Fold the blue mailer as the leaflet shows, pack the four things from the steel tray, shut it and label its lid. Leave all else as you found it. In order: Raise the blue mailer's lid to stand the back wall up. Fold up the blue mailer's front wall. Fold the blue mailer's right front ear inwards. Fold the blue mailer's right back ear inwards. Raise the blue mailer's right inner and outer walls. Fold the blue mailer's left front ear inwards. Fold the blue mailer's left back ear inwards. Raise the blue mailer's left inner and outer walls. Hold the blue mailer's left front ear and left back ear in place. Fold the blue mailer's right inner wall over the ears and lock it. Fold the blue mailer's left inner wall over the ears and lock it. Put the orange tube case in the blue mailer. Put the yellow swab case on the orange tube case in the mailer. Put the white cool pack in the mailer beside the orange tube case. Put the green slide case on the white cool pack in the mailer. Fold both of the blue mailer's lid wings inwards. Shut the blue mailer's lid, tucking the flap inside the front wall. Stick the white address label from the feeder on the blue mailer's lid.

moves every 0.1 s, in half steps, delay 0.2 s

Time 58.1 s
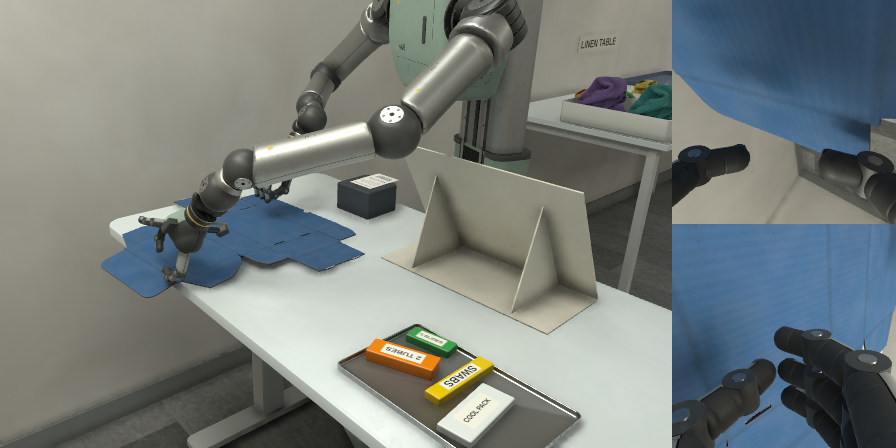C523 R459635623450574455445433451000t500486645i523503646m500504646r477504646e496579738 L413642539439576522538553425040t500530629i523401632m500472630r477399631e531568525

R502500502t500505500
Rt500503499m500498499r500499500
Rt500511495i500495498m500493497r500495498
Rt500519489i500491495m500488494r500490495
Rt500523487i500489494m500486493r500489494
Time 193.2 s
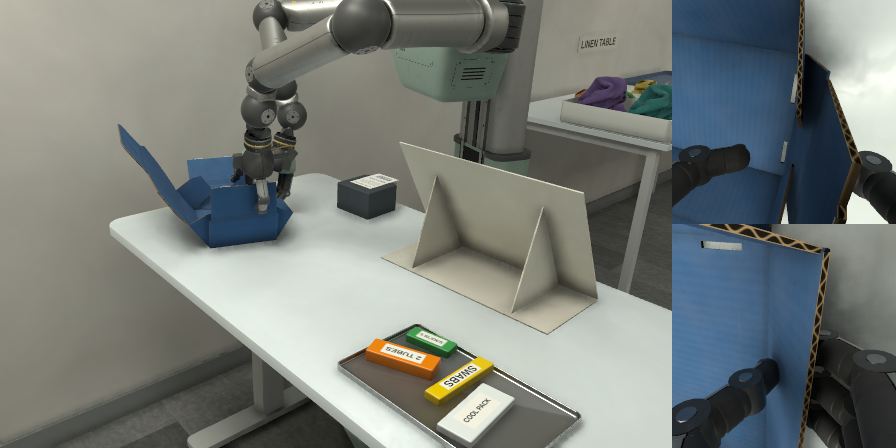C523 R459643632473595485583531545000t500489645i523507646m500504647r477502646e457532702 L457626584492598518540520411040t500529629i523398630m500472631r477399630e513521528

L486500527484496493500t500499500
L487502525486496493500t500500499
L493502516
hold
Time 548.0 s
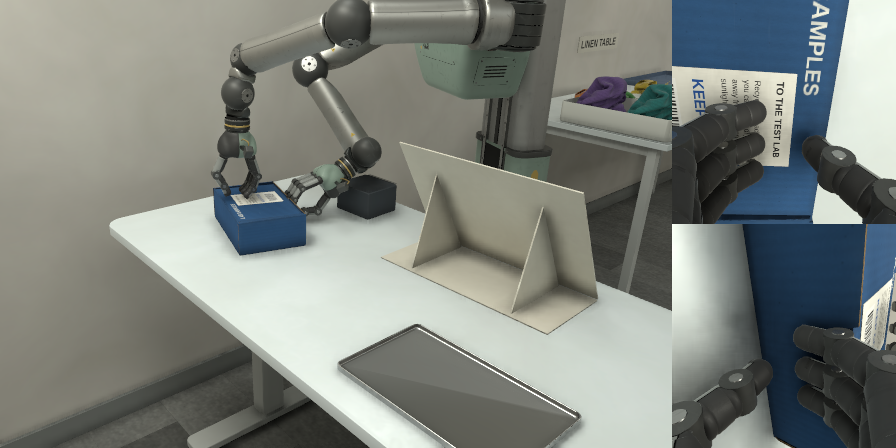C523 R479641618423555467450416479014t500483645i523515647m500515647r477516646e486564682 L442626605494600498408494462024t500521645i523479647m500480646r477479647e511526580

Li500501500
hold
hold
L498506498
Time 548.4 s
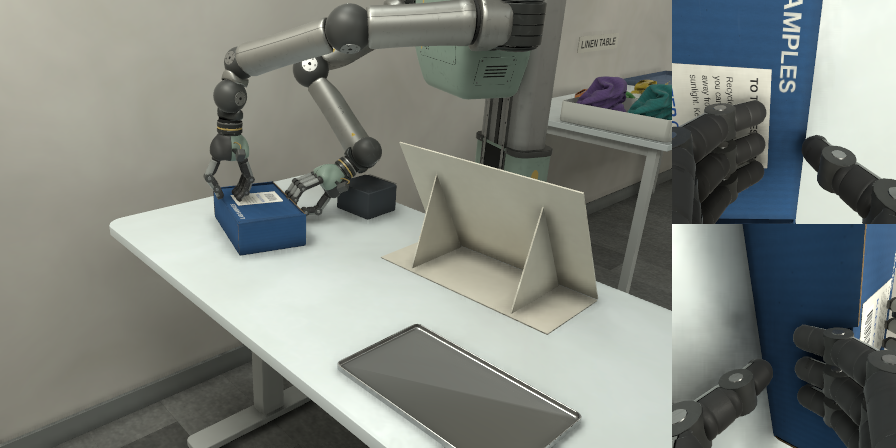C523 R479641618423554467450416479014t500483645i523515647m500515647r477516646e486564683 L439627604494600498408494462024t500521645i523479647m500480646r477480647e510528585

L494506496
Lr500501500
L500504498
hold
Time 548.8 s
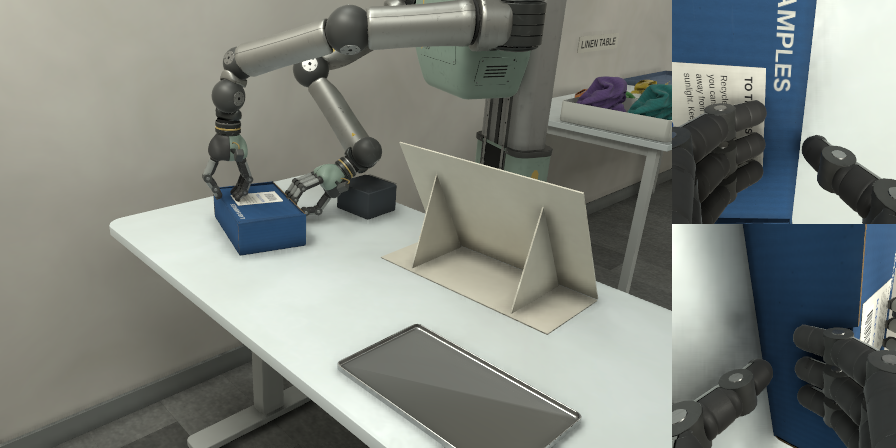C523 R479641618423554467450416479014t500483645i523515647m500515647r477516646e486564683 L438627604494600498408494462024t500521645i523479647m500480646r477479647e510529587

L504504500i500502500r500502500
L514504503
L524504507
L531504508
L533504510i500498501
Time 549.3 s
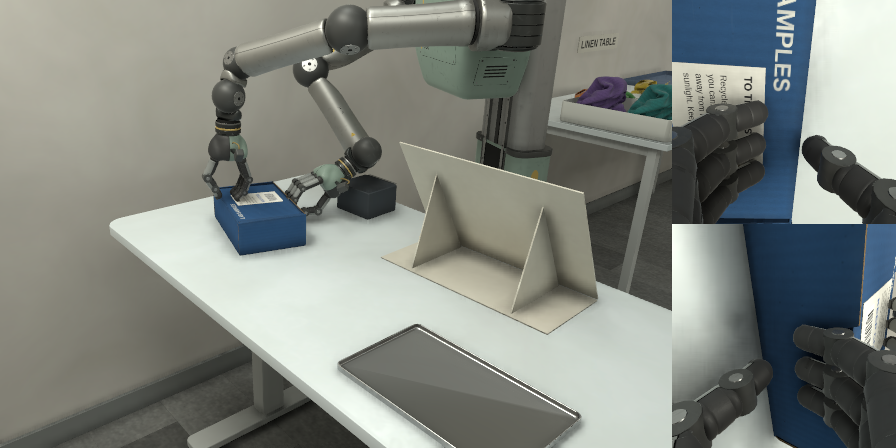C523 R479641618423554467450416479014t500483645i523515647m500515647r477516646e486564683 L438627604494600498408493462023t500521645i523482646m500481646r477481646e510529585

L533506510i500497501m500498501r500497501
L531506510i500496501
L531506512i500495502m500497502r500496502
L533506512i500494502m500496502r500495502
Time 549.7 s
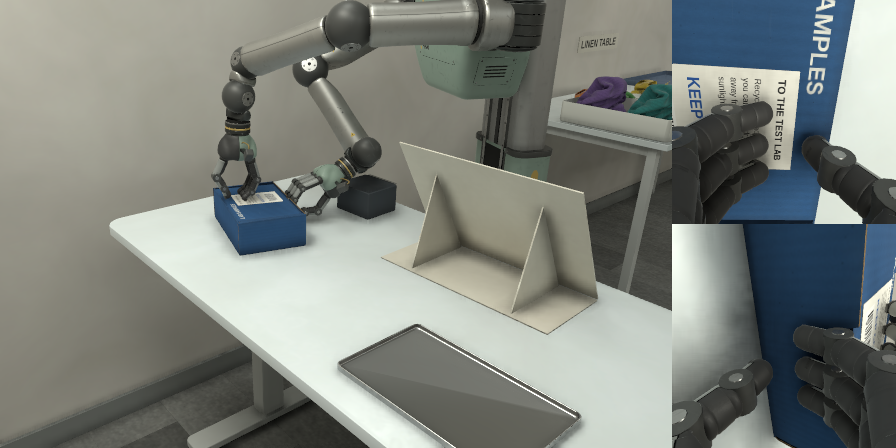C523 R479641618423554467450416479014t500483645i523515647m500515647r477516646e486564682 L444627606493600498408493462022t500521645i523484646m500482646r477483646e511526578

L533506510i500494502m500495502
L533506510i500493502r500494502
L533506510m500494502
L533506512i500493502r500493502
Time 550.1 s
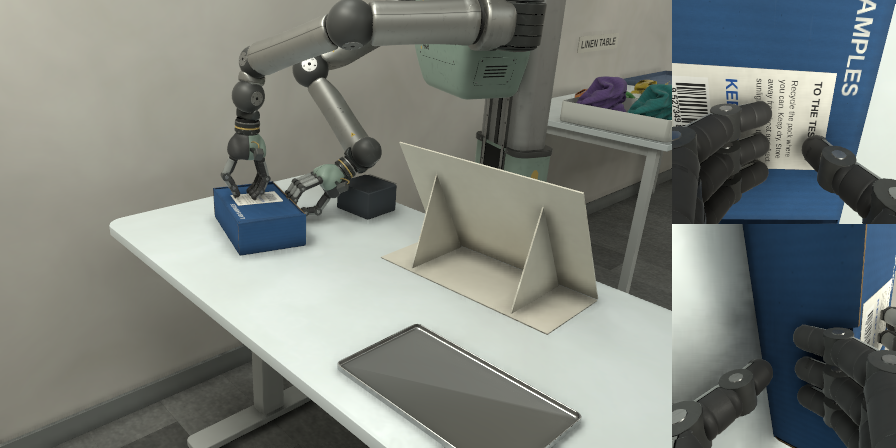C523 R479641618423554467450416479014t500483645i523515647m500515647r477516646e486564683 L449627609493600498408493462021t500521645i523483646m500482646r477483646e511525574

L533508512m500494502
L533508510r500494501
L535506510r500494501
L533506510i500494501
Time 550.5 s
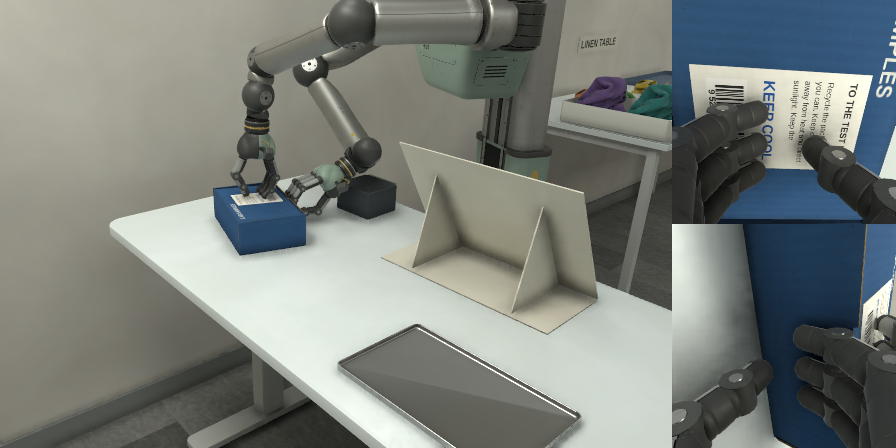C523 R479641618423554467450416479014t500483645i523515647m500515647r477516646e486564683 L454627611493600498408493462022t500521645i523481646m500481647r477481647e512524571

L531506510m500494501
L531506512i500495501
L523506509
Lr500497501
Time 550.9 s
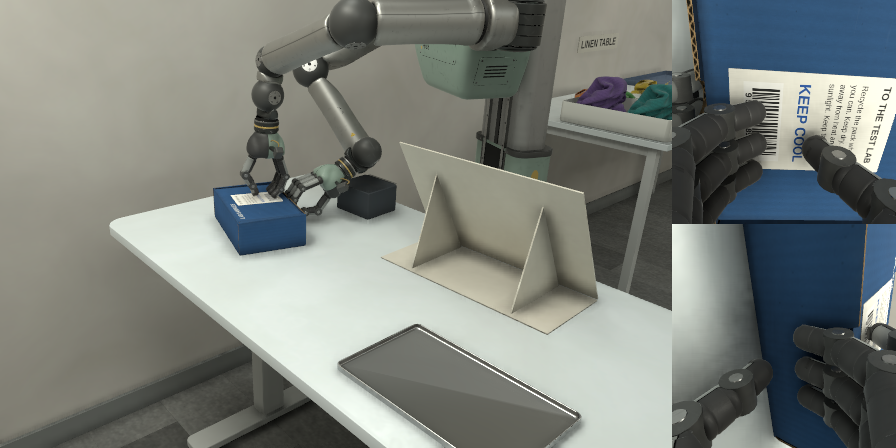C523 R479641618423554467450416479014t500483645i523515647m500515647r477516646e486564683 L460628613493600498408493462023t500521645i523479647m500480647r477478647e512524568

Li500497501
Lr500498501
Li500498501m500497501
hold
R506498502500500498500t500498500i500502500m500502500r500501500 L506502500t500503500i500496501m500495501r500496501
R512494503504500494500t500495500i500505500m500505500r500505500 L506488498t500506500i500492501m500491501r500492501
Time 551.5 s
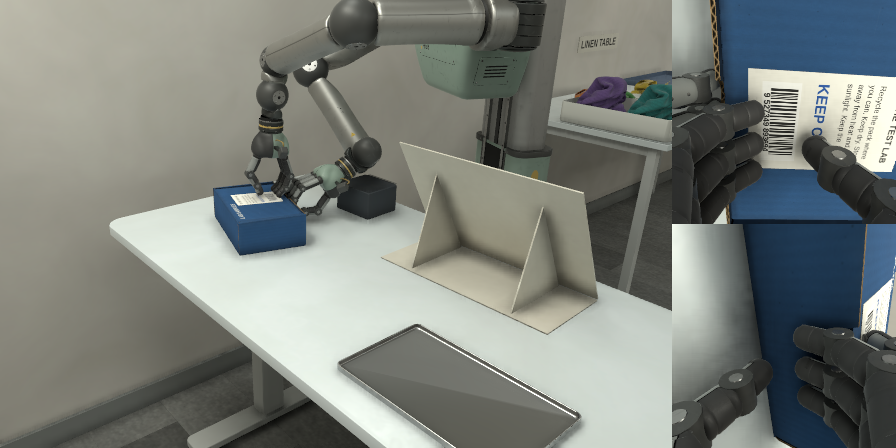C523 R479641618423554467450416479014t500483645i523515647m500515647r477516646e486564683 L462628614494600498408493462025t500521645i523478647m500479647r477478647e513524567

R518490505505500490500t500491500i500509500m500509500r500508500 L504470498t500509500i500487501m500486500r500487500
R522486503505498486500t500489500i500511500m500511500r500511500e507528580 L500458496t500511500i500489499r500489499
R520484505505498486500t500488500i500512500m500512500r500512500 L496454494t500512500i500491499m500492499r500491499
R516472507505498488500t500487500i500512500m500512500r500512500 L494456496t500513500i500492499m500493499r500492499
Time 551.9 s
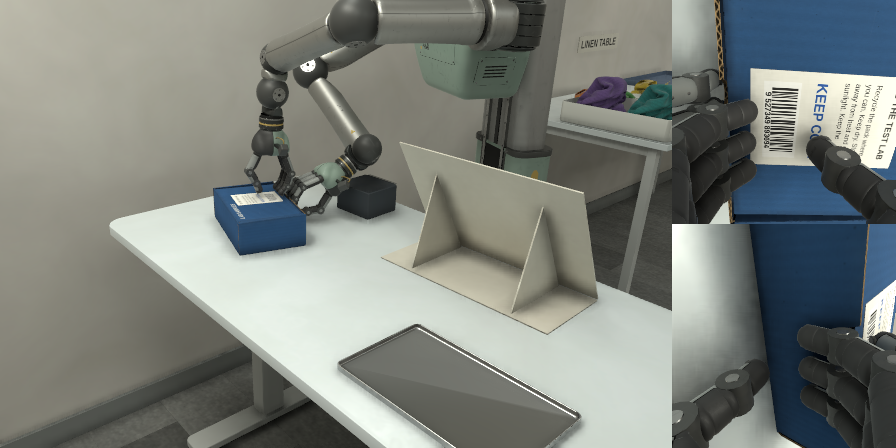C523 R480641619425558469447418478019t500481645i523518647m500518647r477518646e486566689 L462626614494600498408493462033t500524645i523474647m500473648r477474648e513522567

R519462509505498490500t500487500i500512500m500512500r500512500 L494456494t500513500i500491500m500491500r500491500
R520456507505498490500t500487500i500512500m500512500r500512500 L496458492t500513500i500489500m500489500r500489500
R520454505503498490500t500489500i500510500m500510500r500510500e508506542 L496458494t500511500i500491500m500491500r500491500e502464506
R516454507504498492500r500507500 L496462494r500494500e503456510
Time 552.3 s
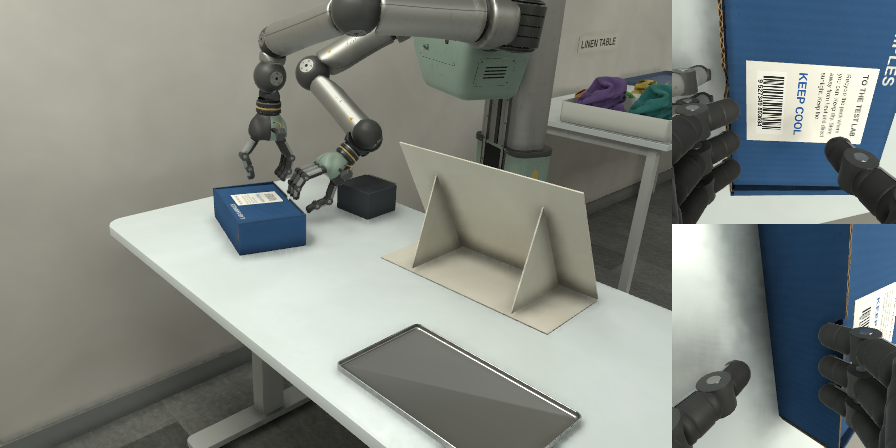C523 R483636620431567471439425474045t500468645i523531647m500531647r477531647e487569702 L461617613494600498408493462057t500537645i523463647m500463647r477463647e514517565

R512452507 L494460494
R512452507 L494460492
R510452505 L493458488i500499500m500499500r500499500
R512454505498500502500 L493458488
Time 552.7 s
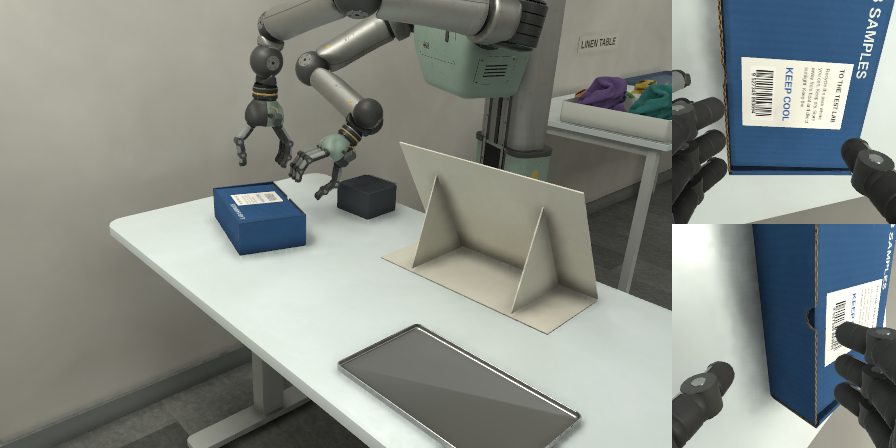C523 R487625622437572472435430470068t500456645i523542647m500542647r477542647e486566707 L459607611493600498408493462078t500549645i523453647m500453647r477453647e514509566

R514454507 L493460490
R512454507500500504500 L493460490e507470510
R510456507500500504500e490474505 L493460490e509462514
R510454505498500502500 L491460490
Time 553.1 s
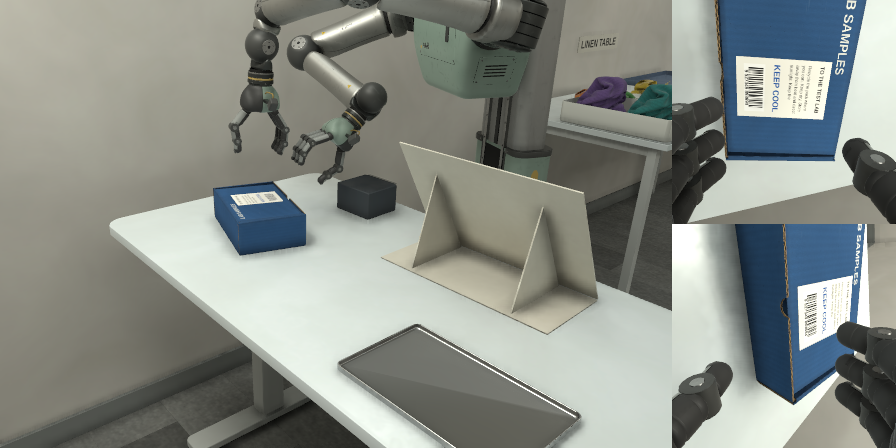C523 R489615623436571471435429471069t500456645i523543647m500542647r477543647e480555705 L457598609494600498408493462079t500549645i523452647m500452647r477452647e516504565

R510454505498502502500 L493464490
R508472504 L498478494498500500500
hold
R502500500
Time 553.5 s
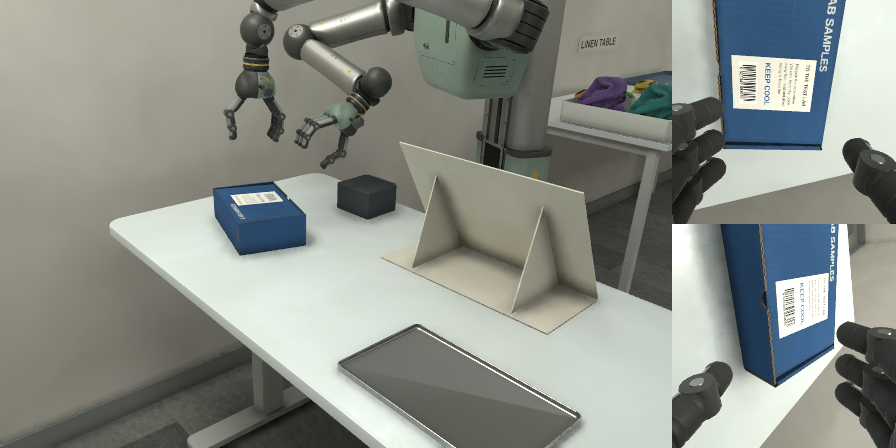C523 R490605625434569470437428472069t500456645i523543647m500542647r477543647e478548705 L455590607493600498408493462079t500549645i523452647m500452647r477452647e517497567

hold
hold
hold
R504498500
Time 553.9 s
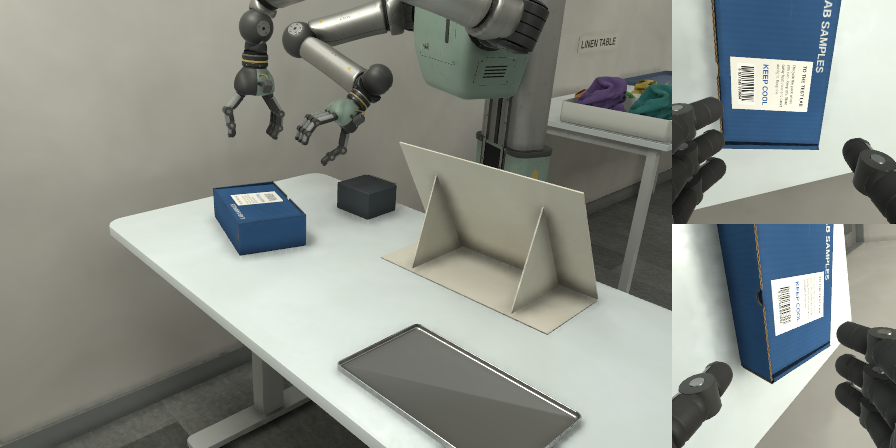C523 R491604625434569471437428472069t500456645i523543647m500542647r477543647e478547705 L454589607494600497408493462079t500549645i523452647m500452647r477452647e517497567

R506498500
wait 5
L502498498
hold
hold
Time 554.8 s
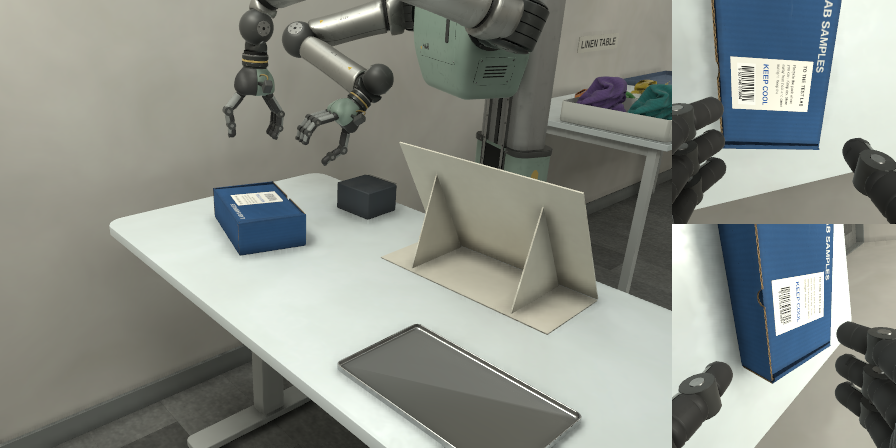C523 R491604625434569471437428472069t500456645i523543647m500542647r477543647e477547704 L454589607494600497408493462079t500549645i523452647m500452647r477452647e517497567

hold
hold
hold
hold
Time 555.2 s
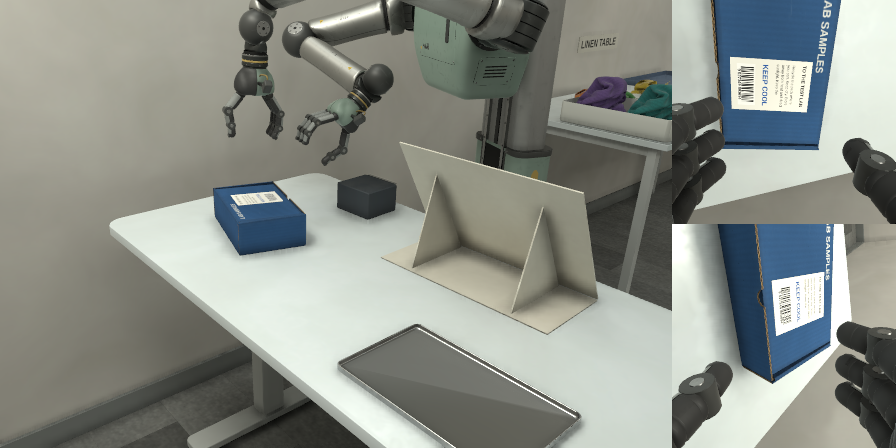C523 R491604625434569471437428472069t500456645i523543647m500542647r477543647e477547704 L454589607494600497408493462079t500549645i523452647m500452647r477452647e517497567

hold
hold
hold
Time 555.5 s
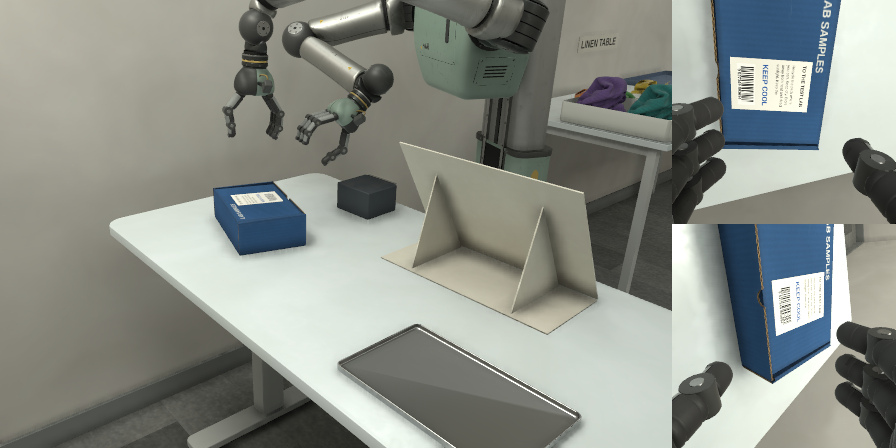C523 R491604625434569471437428472069t500456645i523543647m500542647r477543647e477547704 L454589607494600497408493462079t500549645i523452647m500452647r477452647e517497567

hold
hold
hold
hold
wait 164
done
